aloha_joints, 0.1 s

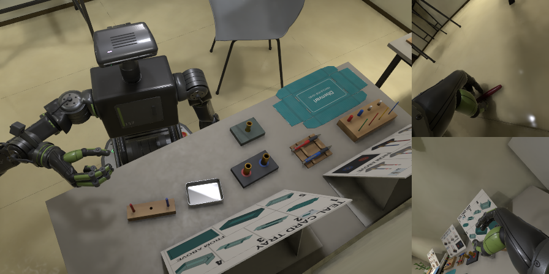R joints 82 62 -38 122 92 -41 107, 409 -102 967, 0 100 1, 100 0 1, 29, tips 15 25 124, 24 68 125, 6 69 125, -10 40 66, -21 39 60. L joints -7 16 -22 46 -4 -68 156, 115 373 15, 0 0 -100, 68 -73 0, 11, tips 15 -28 124, 16 -65 125, 6 -44 75, -10 -40 66, -21 -39 60. Torso joints 7. Base. Camera 818 19 1640, -52 17 -84, 27 96 3
[-0.124, 0.275, -0.379, 0.810, -0.076, -1.179, 2.725, 0.12, 0.015, -0.028, 0.124, 0.016, -0.065, 0.125, 0.006, -0.044, 0.075, -0.010, -0.040, 0.066, -0.021, -0.039, 0.060, 1.433, 1.074, -0.668, 2.124, 1.611, -0.713, 1.859, 0.30, 0.015, 0.025, 0.124, 0.024, 0.068, 0.125, 0.006, 0.069, 0.125, -0.010, 0.040, 0.066, -0.021, 0.039, 0.060, 0.007, 0.000, 0.000, 0.000]

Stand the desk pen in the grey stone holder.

[-0.126, 0.276, -0.378, 0.813, -0.075, -1.177, 2.723, 0.12, 0.015, -0.028, 0.124, 0.015, -0.066, 0.125, 0.006, -0.043, 0.075, -0.010, -0.040, 0.066, -0.021, -0.039, 0.059, 1.433, 1.074, -0.668, 2.123, 1.611, -0.713, 1.859, 0.30, 0.015, 0.025, 0.124, 0.024, 0.069, 0.125, 0.006, 0.069, 0.125, -0.010, 0.040, 0.066, -0.021, 0.039, 0.060, 0.007, 0.000, 0.000, -0.001]
